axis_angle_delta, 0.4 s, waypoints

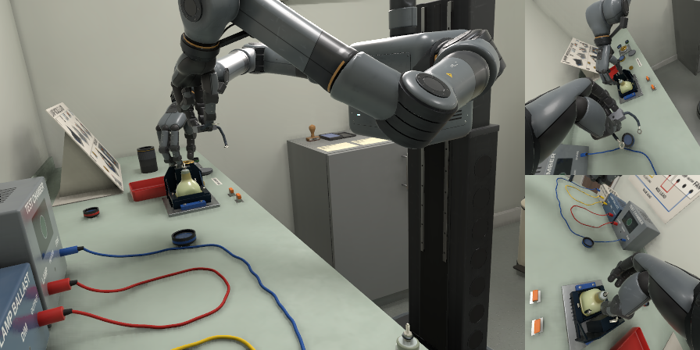R 588 -172 124, 0 0 -100, 77 64 0, 40, tips 17 18 124, 26 75 125, 6 75 125, -13 40 67. L 585 48 227, 0 1 -100, -17 98 1, 15, tips 16 -31 123, 25 -62 125, 6 -62 125, -14 -43 56. Base. Camera 794 788 322, -38 -89 -26, -90 42 -10

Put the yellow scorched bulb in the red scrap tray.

right position: 0.0 0.1 -3.2; rotation: -0.05 0.96 0.27 0.1; gripper: 4.1; thumb: 0.0 0.0 0.0; index: 0.0 -0.1 0.0; middle: 0.0 0.0 0.0; ring: 0.0 0.0 -0.1
left position: 0.1 0.0 0.0; gripper: 0.1; thumb: 0.2 -1.9 -0.7; index: -0.1 1.2 -0.4; middle: 0.0 0.8 -0.4; ring: 0.0 0.0 0.0
base: 0.0 0.0 0.0
